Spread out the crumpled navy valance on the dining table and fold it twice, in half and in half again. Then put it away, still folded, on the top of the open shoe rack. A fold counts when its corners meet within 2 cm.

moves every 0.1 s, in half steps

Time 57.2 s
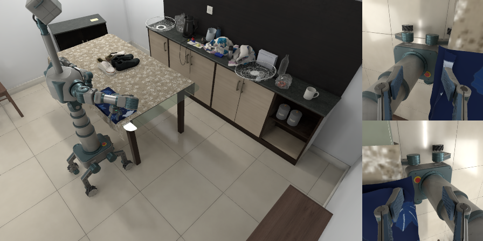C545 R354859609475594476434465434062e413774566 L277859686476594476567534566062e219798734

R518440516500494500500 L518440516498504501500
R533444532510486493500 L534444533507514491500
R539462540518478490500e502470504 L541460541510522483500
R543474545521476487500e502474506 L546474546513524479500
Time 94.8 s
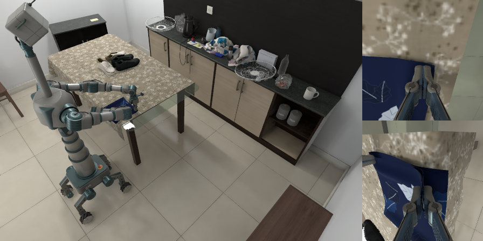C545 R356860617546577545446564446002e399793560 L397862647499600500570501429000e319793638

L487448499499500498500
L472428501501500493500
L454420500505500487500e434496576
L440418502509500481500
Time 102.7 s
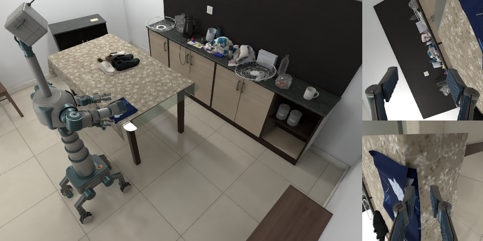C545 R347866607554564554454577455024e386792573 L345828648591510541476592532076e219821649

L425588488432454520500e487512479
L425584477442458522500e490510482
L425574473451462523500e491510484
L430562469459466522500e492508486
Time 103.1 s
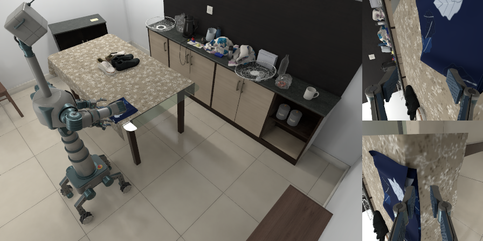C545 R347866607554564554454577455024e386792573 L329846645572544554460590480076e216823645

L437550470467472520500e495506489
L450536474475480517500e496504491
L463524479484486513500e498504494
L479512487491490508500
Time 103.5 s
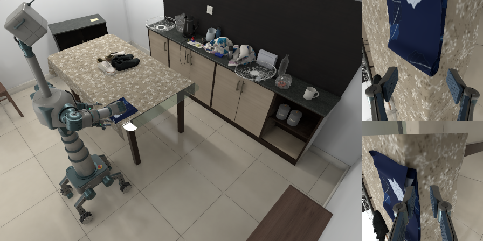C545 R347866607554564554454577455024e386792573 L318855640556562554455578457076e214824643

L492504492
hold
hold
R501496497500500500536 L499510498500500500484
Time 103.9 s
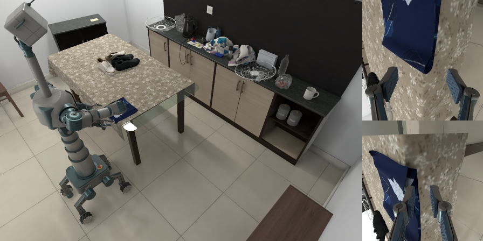C545 R347866607554564554454577455024e386792573 L317856639554564554455577454076e215824642

R503496497 L498524496
R502494495 L498530496
R503494497 L501528497
R511496506 L509522507
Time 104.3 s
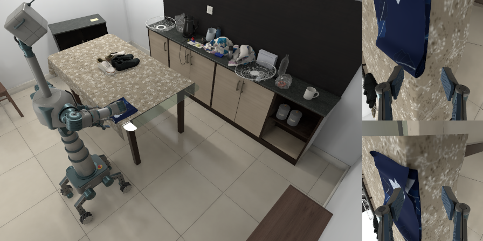C545 R347866607554564554454577455060e386792573 L317862639554564554455577454060e214825641

R520496517 L518514516
R526496521 L524506520
R527498523 L525500522
R525500522 L521498519
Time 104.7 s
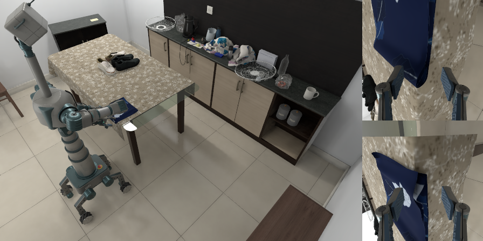C545 R352866611554564554454577455060e389789572 L321865644554564554455577454060e217826642

R523498523 L520496517
R525498522 L519496518
R521496519 L519496518
R514486512 L513486510
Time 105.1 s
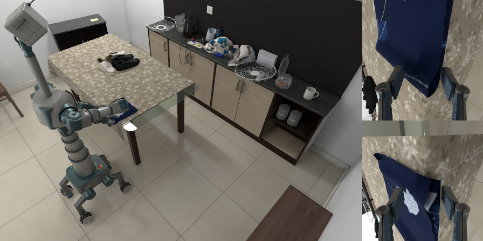C545 R357866616554564554454577455060e391786571 L325865648554564554455577454060e220827643

R506476504 L505478502
R502470499 L502474499
R501468497 L502472499
R504472500 L505474502
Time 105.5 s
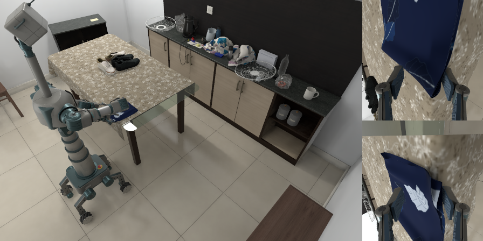C545 R358861617554564554454577455060e393782571 L326860649554564554455576454060e221826645

R507478506 L509478505
R504486505 L506486504
hold
hold
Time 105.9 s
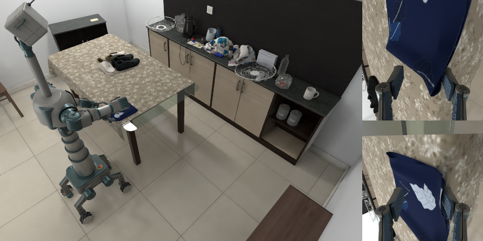C545 R359858618554564554454577455060e394780571 L327858650554564554455576454060e222826646

hold
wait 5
R501500497500500500460 L501500497500500500460
R501502497500500500460 L501502497500500500460
R501502497500500500460 L501500497500500500460
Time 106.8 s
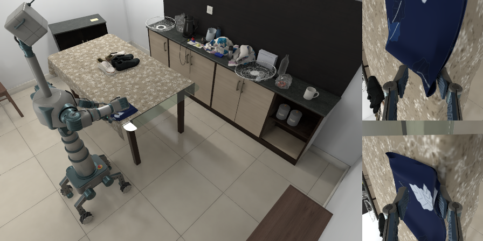C545 R359859618554564554454577455037e394780571 L327859650554565554455576454037e222826646

R499500498500500500460 L499498498500500500460
R498498496500500500472 L499496498502500499473
hold
hold
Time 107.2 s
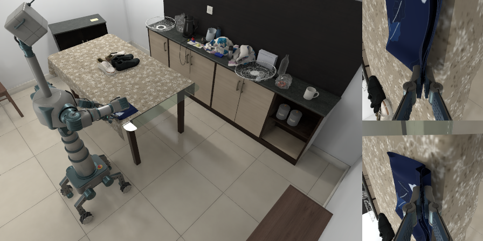C545 R359859618554564554454577455003e394781571 L327858650555564554455577455004e222826646

hold
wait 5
R510458509 L510460509
R521420519e519436494 L521422519e532484534
R527404523e521420489 L525406524
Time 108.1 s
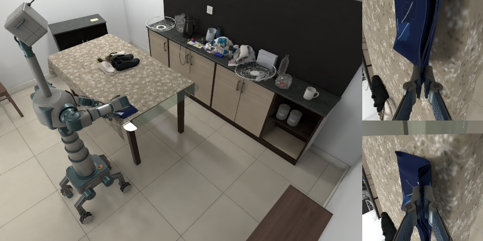C545 R361851620554564554454577455003e396774570 L329851652555564554455577455004e225824649

R525408522 L525406524501500502500
R525406522 L526406521
R525406522 L526406521
R525408524 L525406524
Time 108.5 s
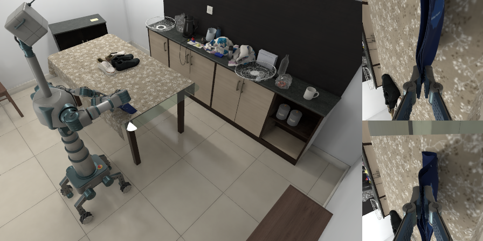C545 R367831626554564554454576454003e400759565 L335831657554564554454577455004e235821656

R526408526 L526406526
R529408527 L529408527
R531408526e507440471 L531410526
R531410526e501446476 L531410528
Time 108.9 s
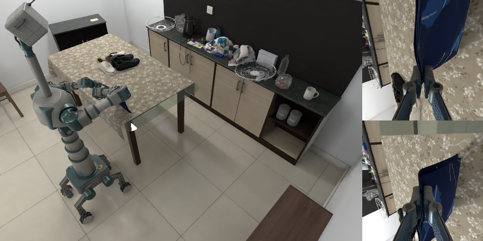C545 R373812632554564554454576454003e402746559 L341812664554564554454576454004e248815663

R527416528e500454478 L529414527
R518446516 L517446514
L505478502
hold
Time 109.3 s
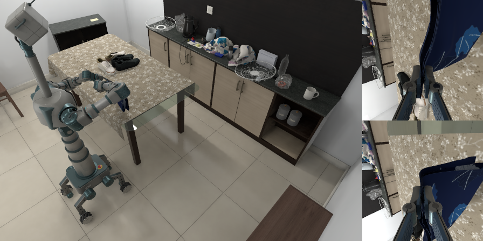C545 R377800636554564554454576454003e403739556 L345801667554565554454576454004e256810666

hold
hold
L501498497
hold
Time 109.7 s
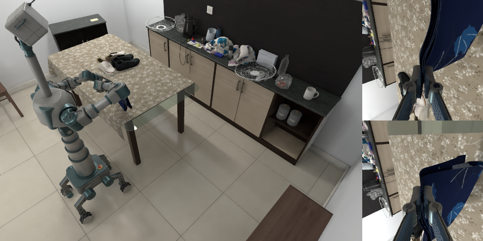C545 R377801636554564554455577455003e403739556 L345801667554564554455577455004e256810666

hold
hold
hold
hold
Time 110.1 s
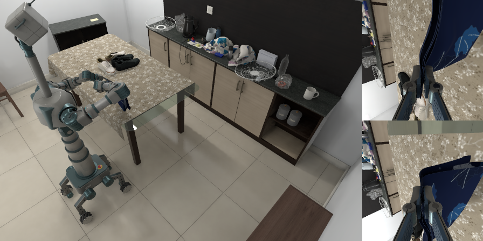C545 R377801636554564554455577455003e403739556 L345801668554564554455577455004e256810666

hold
hold
hold
hold
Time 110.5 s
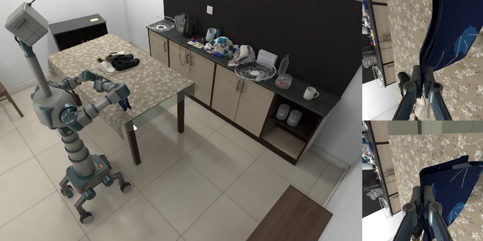C545 R377801636554564554455577455003e403739556 L345801667554564554455577455004e256810666

hold
hold
hold
hold
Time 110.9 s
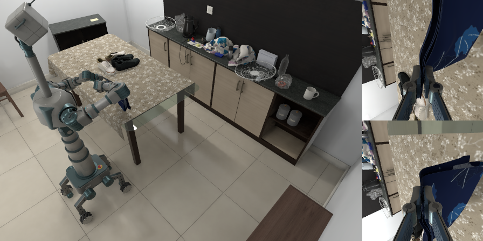C545 R377801636554564554455577455003e403739556 L345801667554564554455577455004e256810666

hold
hold
hold
hold
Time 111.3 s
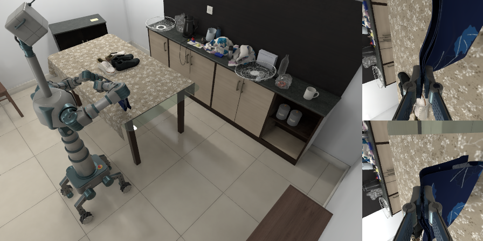C545 R377801636554564554455577455003e403739556 L345801667554564554455577455004e256810666

hold
hold
hold
hold
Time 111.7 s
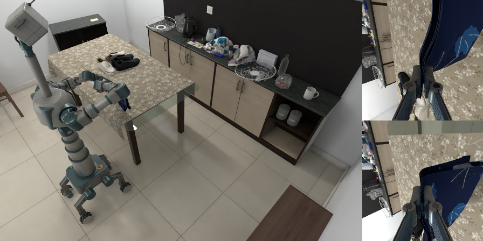C545 R377801636554564554455577455003e403739556 L345801667554564554455577455004e256810666

B501496498
B504490494
B506482489
L508496492 B509475484
